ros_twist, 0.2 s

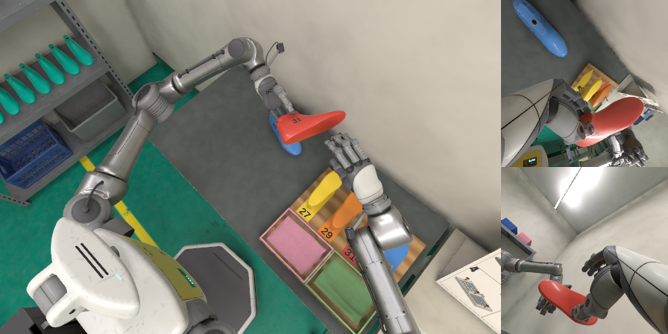R 617 -163 345, 35 88 -31, 7 30 95, 73, tips 11 7 134, 25 96 135, 7 96 135, -12 96 131. L 675 5 304, -37 -91 15, -3 18 98, 20, tips 16 -32 134, 25 -68 135, 6 -69 135, -11 -67 131. Base. Camera 274 -237 978, 26 31 -91, 65 -76 -7

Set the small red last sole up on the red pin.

right_twist: {linear: {x: 0.008, y: 0.022, z: 0.011}, angular: {x: 0.18, y: -0.02, z: -0.03}}
right_gripper: {position: 0.073}
right_thumb: {thumb_x: 0.000, thumb_y: 0.000, thumb_z: 0.000}
right_index: {index_x: 0.000, index_y: 0.000, index_z: 0.000}
right_middle: {middle_x: 0.000, middle_y: 0.000, middle_z: 0.000}
right_ring: {ring_x: 0.000, ring_y: 0.000, ring_z: 0.000}
left_twist: {linear: {x: -0.016, y: -0.076, z: 0.018}, angular: {x: -0.31, y: 0.15, z: 0.15}}
left_gripper: {position: 0.005}
left_thumb: {thumb_x: -0.005, thumb_y: 0.000, thumb_z: 0.000}
left_index: {index_x: 0.000, index_y: 0.000, index_z: 0.000}
left_middle: {middle_x: 0.000, middle_y: 0.000, middle_z: 0.000}
left_ring: {ring_x: 0.000, ring_y: 0.000, ring_z: 0.000}
cmd_vel: {linear: {x: 0.000, y: 0.000}, angular: {z: 0.00}}
